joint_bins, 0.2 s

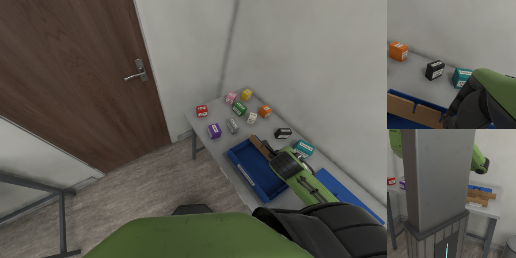R joints -25 48 135 -91 103, 350 -373 124, 26 4 -96, 34 -94 6, 0, tips 15 40 124, 16 53 126, 6 45 63, -10 43 56. Torso joints 784. Base. Head -3 56. Camera 121 -5 707, 56 -3 -83, -6 -100 0

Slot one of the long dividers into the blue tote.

128 127 127 129 128 0 128 128 128 128 128 128 128 128 128 128 128 128 125 128 128 128 128 128
